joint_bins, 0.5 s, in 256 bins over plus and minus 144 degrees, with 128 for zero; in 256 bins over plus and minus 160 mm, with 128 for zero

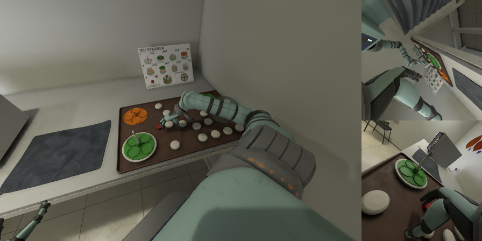R joints 8 62 -12 113 97 -74 1, 388 -305 1047, -2 3 -100, 69 72 0, 68, tips 13 -1 105, 17 79 106, 3 79 105. L joints -8 75 -16 127 -37 26 0, 369 223 1141, 90 -38 -21, 39 92 0, 81, tips 13 10 103, 18 -89 104, 3 -90 105. Torso joints 417. Base. Head -44 47. Camera 52 -55 1549, 49 -47 -73, -69 -72 0

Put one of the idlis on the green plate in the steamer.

132 128 128 125 122 128 138 179 128 132 128 128 125 128 128 125 128 128 128 128 128 128 128 128 255 128 128 128 128 128 128 128 128 128 128 128 128 128 128 128
